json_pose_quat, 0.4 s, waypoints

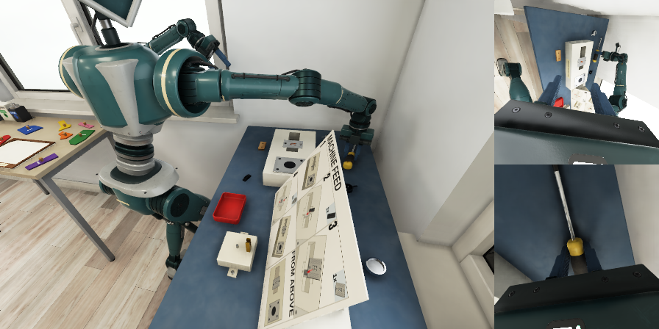R 396 -668 16, -6 0 -100, -4 -100 0, 27. L 384 -119 322, 0 -70 -71, 0 -71 70, 55. Base. Camera -432 -653 577, 69 39 -62, 44 -89 -7
{"right": {"position": [0.396, -0.668, 0.016], "rotation": [0.001, 0.999, -0.021, -0.028], "gripper": 0.027}, "left": {"position": [0.384, -0.119, 0.322], "rotation": [0.380, 0.925, 0.001, 0.002], "gripper": 0.055}, "base": [0.000, 0.000, 0.000]}

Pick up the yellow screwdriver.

{"right": {"position": [0.396, -0.658, 0.112], "rotation": [0.004, 0.999, 0.022, -0.033], "gripper": 0.000}}
